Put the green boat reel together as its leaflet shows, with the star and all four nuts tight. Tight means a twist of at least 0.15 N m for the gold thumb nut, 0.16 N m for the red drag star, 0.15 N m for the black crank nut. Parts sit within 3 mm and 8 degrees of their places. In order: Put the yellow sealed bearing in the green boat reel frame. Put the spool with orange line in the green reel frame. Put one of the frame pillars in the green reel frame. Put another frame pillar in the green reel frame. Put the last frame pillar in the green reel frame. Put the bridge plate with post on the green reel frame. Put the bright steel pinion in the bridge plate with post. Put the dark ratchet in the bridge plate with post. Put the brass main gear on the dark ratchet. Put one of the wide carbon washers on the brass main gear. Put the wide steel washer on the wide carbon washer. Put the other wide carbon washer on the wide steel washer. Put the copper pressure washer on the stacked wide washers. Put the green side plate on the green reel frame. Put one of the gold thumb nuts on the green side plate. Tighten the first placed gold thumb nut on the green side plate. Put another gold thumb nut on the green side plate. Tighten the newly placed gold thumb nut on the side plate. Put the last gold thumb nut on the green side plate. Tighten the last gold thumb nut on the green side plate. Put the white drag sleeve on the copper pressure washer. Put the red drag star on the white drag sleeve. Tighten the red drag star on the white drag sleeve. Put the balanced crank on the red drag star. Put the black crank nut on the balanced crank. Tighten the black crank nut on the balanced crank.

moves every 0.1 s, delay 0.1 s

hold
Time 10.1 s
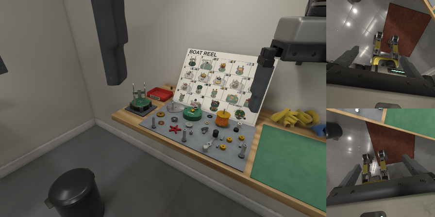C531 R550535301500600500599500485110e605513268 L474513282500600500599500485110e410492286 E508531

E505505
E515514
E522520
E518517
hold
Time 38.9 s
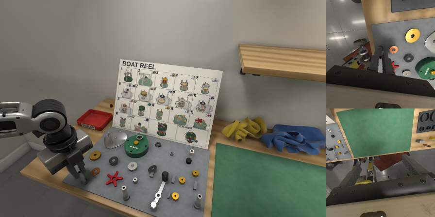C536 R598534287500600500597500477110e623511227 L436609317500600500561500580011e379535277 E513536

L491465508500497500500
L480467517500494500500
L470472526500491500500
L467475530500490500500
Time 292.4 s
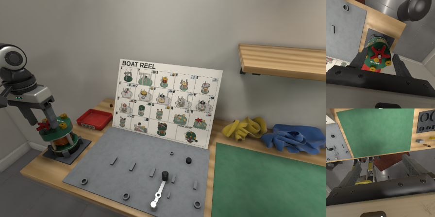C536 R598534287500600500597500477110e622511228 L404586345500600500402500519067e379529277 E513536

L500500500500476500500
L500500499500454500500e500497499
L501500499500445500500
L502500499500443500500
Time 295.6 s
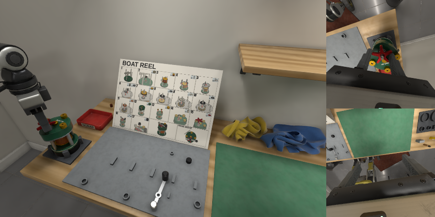C536 R598534287500600500597500477110e622511228 L405586344500600500437500577046e379529277 E513536

L498500500500555500500
L498500500500557500500
L499500501501557500500
L499500501500557500500
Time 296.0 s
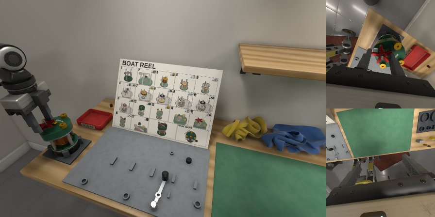C536 R598534287500600500597500477110e622511228 L404586344500600500514500599046e379528276 E513536

L499500501500557500500
L499500501500557500500e500498499
L499500501500557500500
L500500501500558500500
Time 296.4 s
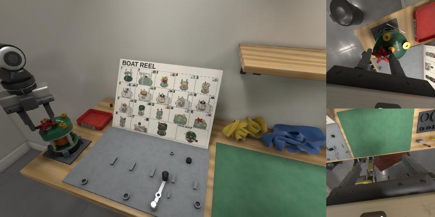C536 R598534287500600500597500477110e623511228 L404586344500600500578500562046e379528276 E513536

L500500501500558500500
L501500501500557500500
L501500501500557500500e501498501
L501500501500557500500
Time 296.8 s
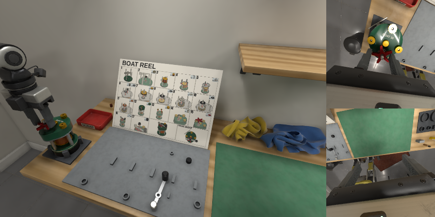C536 R598534287500600500597500477110e622511227 L404586345500600500598500480046e380529277 E513536

L501500500500557500500
L501500500500557500500
L501500500500557500500
L502500499500557501500e501497501
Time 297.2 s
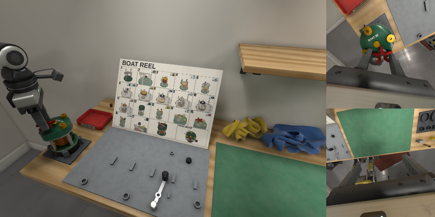C536 R598534287500600500597500477110e622511227 L404586346500600500538500407046e380529278 E513536

L501500499500557501500
L501500499500557500500
L501500498500557500500
L501500498500557500500
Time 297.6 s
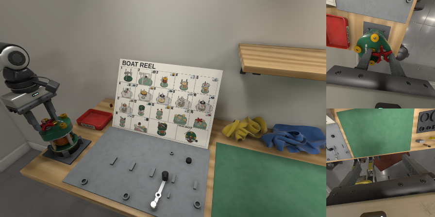C536 R598534287500600500597500477110e622511228 L405587346500600500453500411046e380528278 E513536

L500500498500557500500e500497499
L500500498500557500500
L500500498500557500500
L499500498500553500500
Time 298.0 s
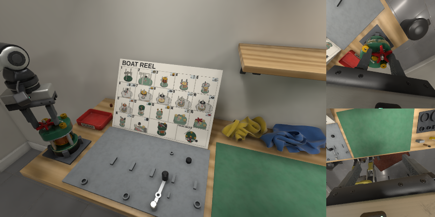C536 R598534287500600500597500477110e622511228 L406586345500600500402500479046e380528278 E513536

L499500499500533500500
hold
hold
hold
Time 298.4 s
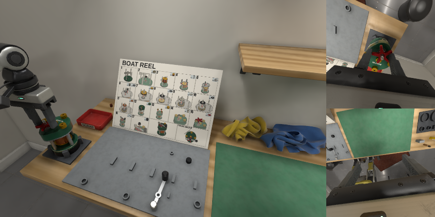C536 R598534287500600500597500477110e622511228 L406587344500600500402500518046e380529277 E513536

L500500501500500500521
hold
L500500500
hold
L500500500500487501500
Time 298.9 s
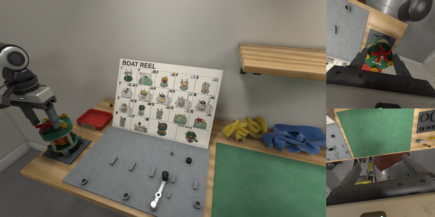C536 R598534287500600500597500477110e622511228 L406587345500600500402500518067e380529277 E513536

L500500501500464500500
L500500502501449500500
L499500502501444500500e500497499
L499500501500443500500
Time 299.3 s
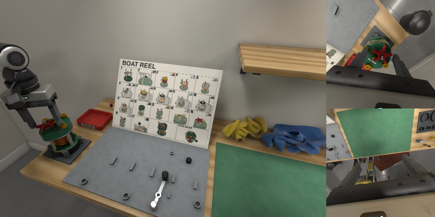C536 R598534287500600500597500477110e622511228 L406586345500600500404500472067e380529277 E513536

L499499501500443500500
L498500500500443500500
L498500499500443500500
L499500499500443500500e500498499
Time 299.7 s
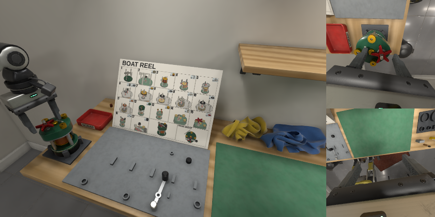C536 R598534287500600500597500477110e622511228 L405587345500600501459500409067e380529277 E513536

L500500499500443500500
L500500500500443499500
L500501499500443499500
L500500499500443500500
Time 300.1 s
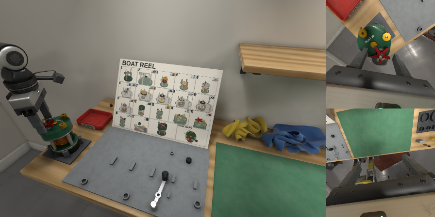C536 R598533287500600500597500477110e622511228 L405586345500600500543500410067e380528277 E513536

L500500500500443500500e500497499
L501500500500443500500
L501499500500443500500
L501500500500443500500
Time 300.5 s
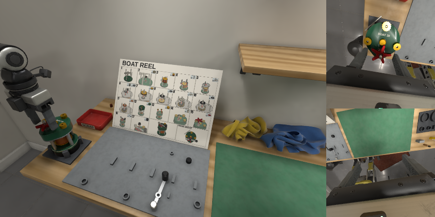C536 R598534287500600500597500477110e622511228 L405587345500600501597500475067e380528277 E513536

L500500501500443500500
L500500501500443500500e501497501
L500500501500443499500
L500500501501443499500
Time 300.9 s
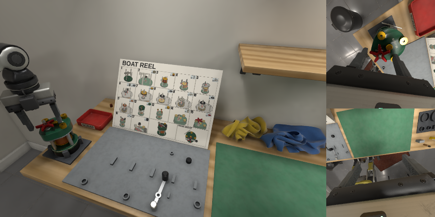C536 R598534287500600500597500477110e622511228 L405587345499600500581501558067e380528278 E513536

L499501501500443500500
L499500501500443500500e501497501
L499499500500443500500
L499499500500443500500
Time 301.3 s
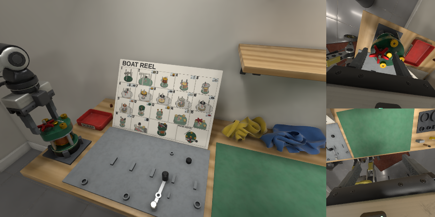C536 R598534287500600500597500477110e623511228 L405587345500600500519500598067e380528278 E513536

L498501500500443500500
L498501500500456500460
L499500499500479500460
L500500499500495500460
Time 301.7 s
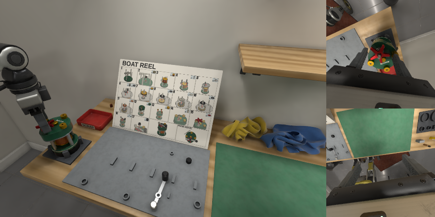C536 R598534287500600500597500477110e623511227 L404587346500600500435500576056e380528278 E513536

L500500499500500500490
L501500499500514500490
L501500500500537500490e501497501
L502500500500553500500
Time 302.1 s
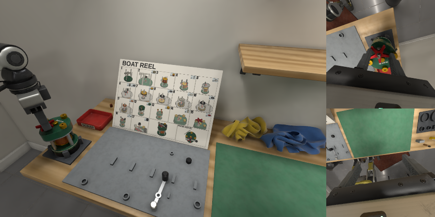C536 R598534287500600500597500477110e623511227 L404587346500600500437500577046e380528278 E513536

L502500499500557500500
L502500499500557500500
L502500499500557500500
L502500498500558500500e500497499
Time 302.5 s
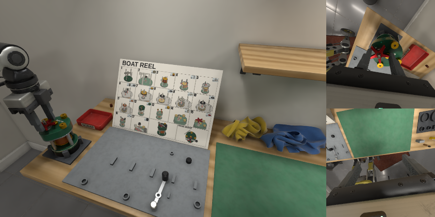C536 R598534287500600500597500477110e622511227 L405587346500600500514500599046e380528278 E513536

L501500498500558501500
L501500498500557501500
L501500498500557500500
L500500498500557500500
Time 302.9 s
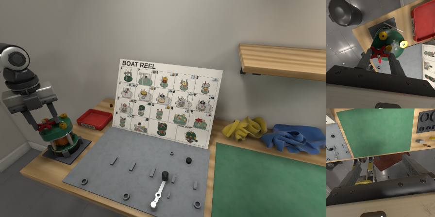C536 R598534287500600500597500477110e622511228 L406587345500600500585500553046e380528278 E513536

L500500498500557501500
L500500498500557501500e500498499
L499500498500557501500
L499500498500557501500
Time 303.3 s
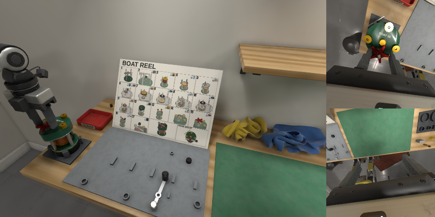C536 R598534287500600500597500477110e622511228 L406587344500600500595500469046e380528277 E513536

L499500499500557501500
L498500499500557501500
L498500499501557501500
L498500500501557501500e500497499
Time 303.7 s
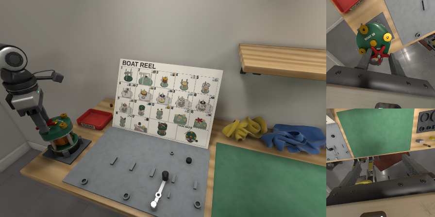C536 R598533287500600500597500477110e622511228 L405587344501600500538500407046e379529277 E513536

L498500500501557501500
L498500501501557500500
L499500501500557500500
L499500501500557500500
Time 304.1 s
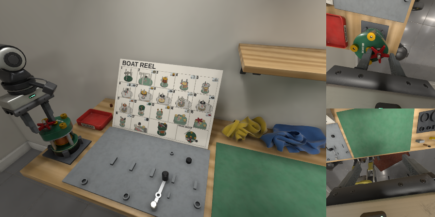C536 R598534287500600500597500477110e622511228 L404587344500600500464500407046e379529276 E513536

L499500501500558500500
L500500501500558500500e501498501
L500500502500557500500
L500500501500544500500
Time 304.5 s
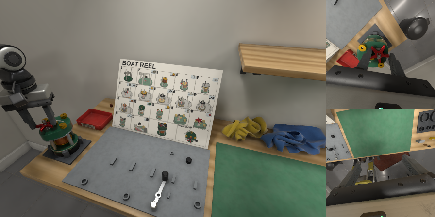C536 R598534287500600500597500477110e622511227 L404587345500600500402500479046e379529277 E513536

L500500500500521500500
hold
hold
L500500499500500500521
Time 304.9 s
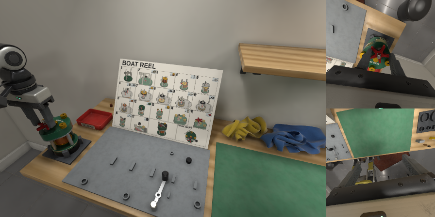C536 R598534287500600500597500477110e622511227 L404587345500600500402500519046e380529277 E513536

hold
L500500500
hold
L500500500500496500500
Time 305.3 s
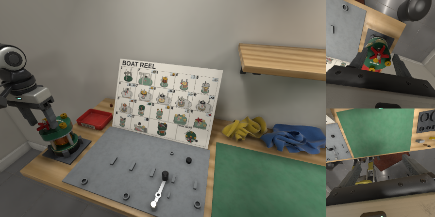C536 R598533287500600500597500477110e622511228 L404587345500600500402500519067e379529277 E513536

L500500500500477500500
L500500499500456500500
L500500498500447500500e499498497
L501500498500445500500
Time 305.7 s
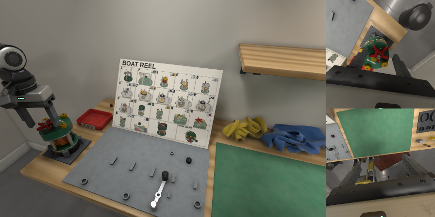C536 R598533287500600500597500477110e622511228 L404587345500600500400500494067e379529277 E513536

L502499499500445500500
L501500499500445500500
L501500499500445500500
L502500499500445500500
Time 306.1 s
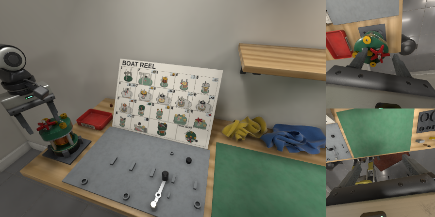C536 R598534287500600500597500477110e622511228 L404587344500600500446500416067e379529276 E513536

L502500500500445500500e500498499
L502500500500445500500
L502500501500445500500
L501500501500445500500
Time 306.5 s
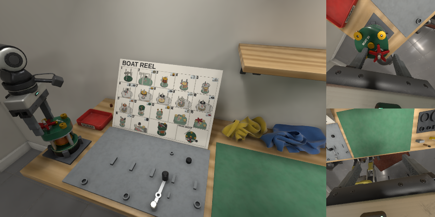C536 R598534287500600500597500477110e622511228 L405587344500600501516501401067e379529276 E513536

L501500501500445500500e502496503
L501500502500445500500
L501499502500446500500
L501500502500446499500
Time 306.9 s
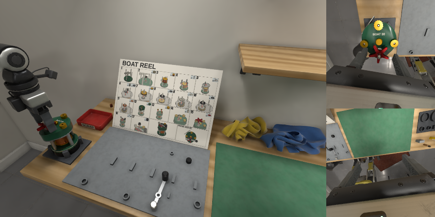C536 R598534287500600500597500477110e622511228 L405587344499600500584501446067e380528277 E513536

L500500502501445500500
L500500502500445500500e501498501
L499500502500445500500
L499500502500445500500
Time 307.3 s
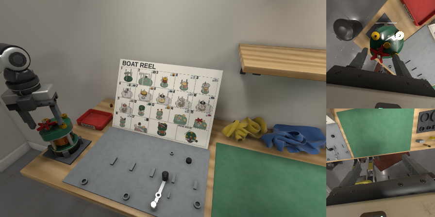C536 R598534287500600500597500477110e623511228 L406587345499600500593500536067e380528278 E513536

L499500501500445500500
L498500501501445500500e500497499
L498500500501445500500
L499500500500449499460
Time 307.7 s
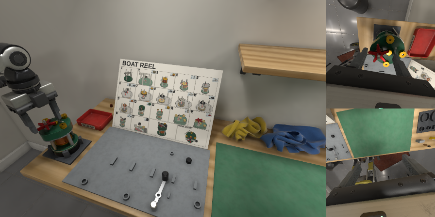C536 R598534287500600500597500477110e622511227 L405587346499600500535500594067e380528278 E513536

L499501500500469499460
L499500500500489500460
L500500500500498500490
L500500500500504500490
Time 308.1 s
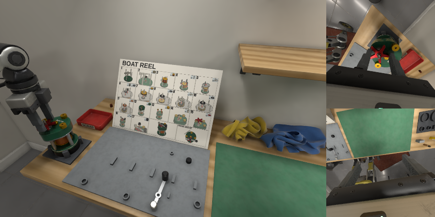C536 R598534287500600500597500477110e622511228 L405587346500600500487500599046e380528278 E513536

L501500500500522500490
L501500500500541500500
L501500500500549500500e500498499
L501500500500550501500
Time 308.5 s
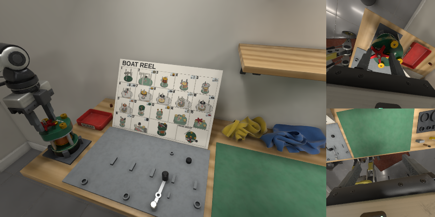C536 R598534287500600500597500477110e622511228 L405587346500600500519500598046e380528278 E513536

L501500499500550501500
L501500499500551500500
L500500499500551500500
L500500498500550500500e500499500
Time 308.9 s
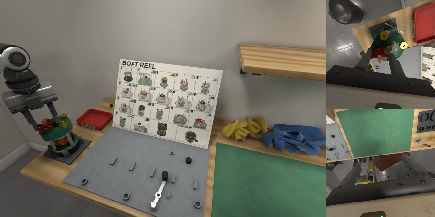C536 R598534287500600500597500477110e622511228 L406587345500600500582500557046e380528278 E513536

L500500498500550501500
L500500499500550501500
L499500499500551501500
L499500499500551501500
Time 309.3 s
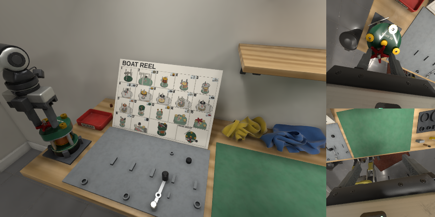C536 R598534287500600500597500477110e622511228 L406587345500600500600500494046e380529277 E513536

L499500499500550501500e500498499
L499500499500548501500
L499500500500536501500
L500500500501522500500
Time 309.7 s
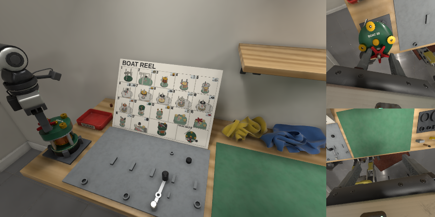C536 R598534287500600500597500477110e622511228 L405587344500600500561500421046e379528277 E513536

L500500500501515500500
L500500500500514501500
L500500501500514500500
L500500501501514500500
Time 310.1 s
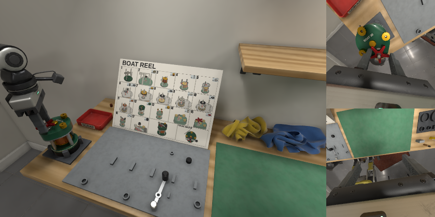C536 R598533287500600500597500477110e622511228 L405587344500600500537500407046e379529277 E513536

L500500500501514500500
L500500500500514500500
L500500500500514500500
L500500500501515500500
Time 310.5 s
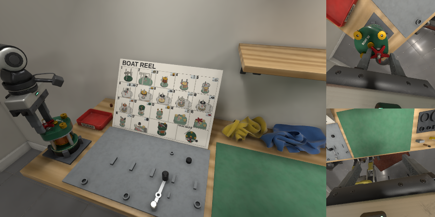C536 R598533287500600500597500477110e622511228 L405587344500600500516500401046e379529276 E513536

L500500500500515500500
L500500500500514500500
L500500500501510500500
L500500500500507500500
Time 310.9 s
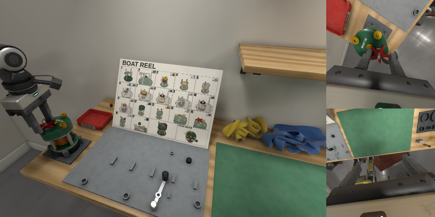C536 R598533287500600500597500477110e622511228 L405587344500600500494500400046e379529276 E513536

L500500500500500500500
hold
L500500500500498500500
hold
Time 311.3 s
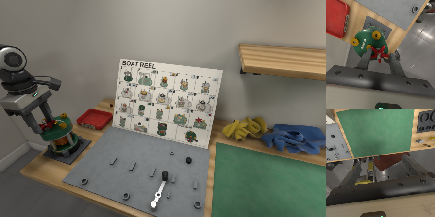C536 R598533287500600500597500477110e622511228 L405587344500600500491500400046e379529276 E513536

hold
L500500500500503500500
L500500500500508500500
L500500500500511500500
L500500500500511500500
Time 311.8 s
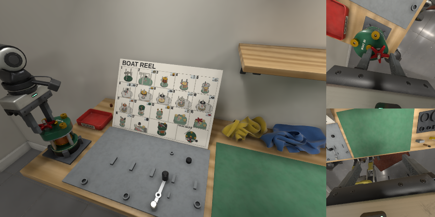C536 R598533287500600500597500477110e622511228 L404587344500600500484500401046e379529276 E513536

L500500500500507500500
hold
hold
L500500500500501500520
hold
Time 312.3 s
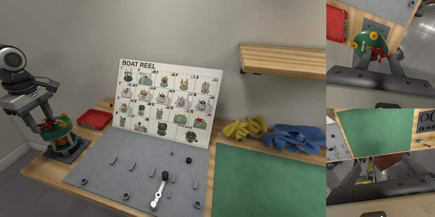C536 R598533287500600500597500477110e622511228 L404587344500600500477500403046e379530276 E513536

hold
hold
L500492500
L500478500
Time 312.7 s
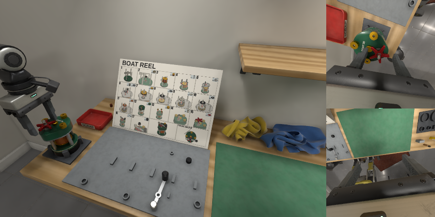C536 R598533287500600500597500477110e622511228 L404587344500600500477500403066e379530276 E513536

L509471496500496500500
L524474490500489500500
L536488486500484500461
L543506483500481500500
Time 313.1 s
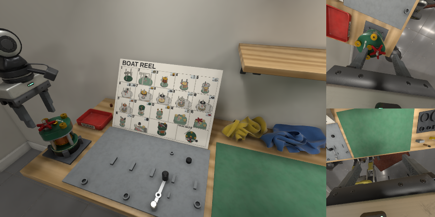C536 R598533287500600500597500477110e622511228 L409576342500600500484500401066e379528276 E513536

L546517481500479500500e505497508
L547520480499479500500e507494511
L547520480500479499500
L547520481500478499500
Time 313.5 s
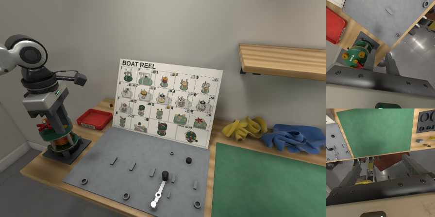C536 R598533287500600500597500477110e622511228 L429582333499600500514500401027e381526280 E513536

L547520481500478499500
L548520480500479500500
L548520480500479500500e524495528
L547520480499478499500e529495529
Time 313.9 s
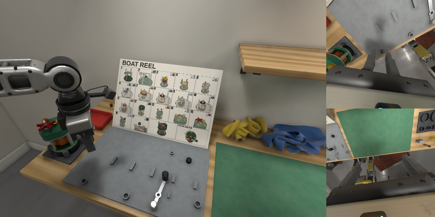C536 R598533287500600500597500477110e622511228 L450590325499600501545501411027e388525289 E513536

L547520481500478499500e534498530
L547519481500479499500e536501529
L547519480500479499500e541503528
L547519480500478499500
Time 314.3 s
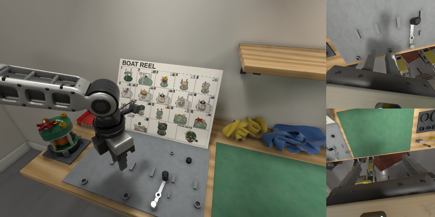C536 R598533287500600500597500477110e622511228 L468598317499600500569501427027e403524302 E513536

L545521482500479500500
L542522484500481500500
L531524487500485499500
L517526493500492499500
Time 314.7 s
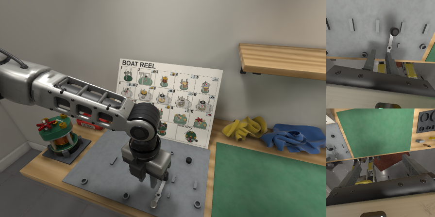C536 R598533287500600500597500477110e622511228 L490608307499600500589501455027e424528313 E513536

L505521498500497499500e509509503
Re500500500 L501510500e503503501
L500502500
hold
